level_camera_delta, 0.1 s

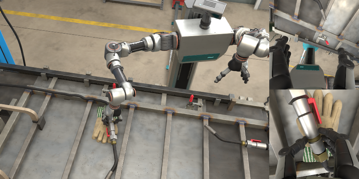R -91 1324 840, -15 99 -6, -99 -14 9, 31, tips 0 -23 144, 23 19 146, 0 26 147, -23 31 148. L 532 1000 906, 0 100 0, -99 0 -15, 126, tips 0 76 145, 23 -74 147, 0 -74 147, -23 -74 147. Base. Camera 1385, 3 77 63, 100 -4 0

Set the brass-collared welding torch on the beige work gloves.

R501491499496505495485t500525489i500491497m500480493r500471491 L502500500500500500500 B500500500
